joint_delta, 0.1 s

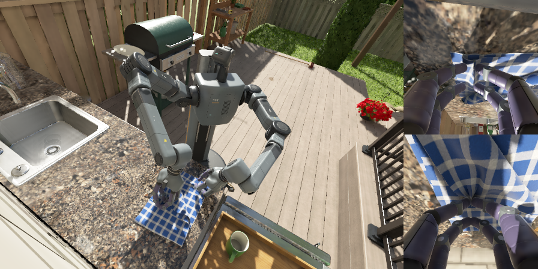R joints -19 135 7 103 -73 58 160, 613 -413 32, 25 -28 -93, 70 72 -3, 0, tips 22 -8 176, 22 10 177, -22 6 177, -22 -6 177. L joints 87 4 -84 58 -68 89 14, 563 -218 34, -33 -34 -88, 75 -66 -3, 13, tips 22 16 175, 22 -16 176, -22 -19 176, -22 16 176. Torso joints 525. Camera 1010 -460 864, -66 28 -69, 26 96 14

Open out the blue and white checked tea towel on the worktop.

R498500499500498498501500t500524487i500464478m500462475r500538475 L501497500494500500497492t500496500i500505500m500504500r500495500
